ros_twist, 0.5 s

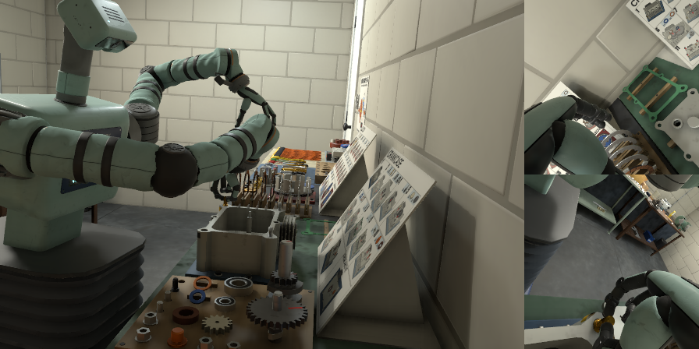R 365 176 963, 0 -1 -100, -83 56 -1, 0, tips 14 27 90, 20 44 90, 6 37 58. L 353 425 1131, 0 0 -100, -99 -16 0, 81, tips 13 10 103, 18 -89 104, 3 -90 105. Camera 742 -872 1241, -26 95 -18, 96 28 6

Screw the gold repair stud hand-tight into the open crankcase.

right_twist: {linear: {x: 0.008, y: -0.001, z: -0.002}, angular: {x: -0.01, y: -0.01, z: -2.14}}
right_gripper: {position: 0.000}
right_thumb: {thumb_x: 0.000, thumb_y: 0.000, thumb_z: 0.000}
right_index: {index_x: 0.000, index_y: -0.002, index_z: -0.001}
right_middle: {middle_x: 0.000, middle_y: 0.000, middle_z: -0.006}
left_twist: {linear: {x: -0.001, y: -0.001, z: 0.001}, angular: {x: 0.00, y: 0.00, z: 0.00}}
left_gripper: {position: 0.081}
left_thumb: {thumb_x: 0.000, thumb_y: 0.000, thumb_z: 0.000}
left_index: {index_x: 0.000, index_y: 0.000, index_z: 0.000}
left_middle: {middle_x: 0.000, middle_y: 0.000, middle_z: 0.000}
